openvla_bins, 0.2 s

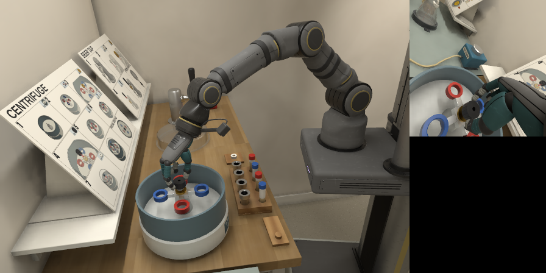R -63 105 697, 9 88 47, -80 34 -49, 19, tips 8 17 104, 20 60 105, 6 38 59. Base. Camera 563, -9 -88 -47

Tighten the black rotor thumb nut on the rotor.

128 128 128 128 128 128 31 126 131 128 130 124 128 128 128 128 128 128 128
